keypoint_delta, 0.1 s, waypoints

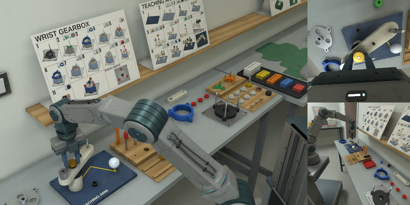R -298 853 942, 1 100 -1, 81 0 59, 33. Base. Camera 989, 0 54 84, 100 0 0

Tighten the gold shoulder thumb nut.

R499499500496501539503501463 B500500500
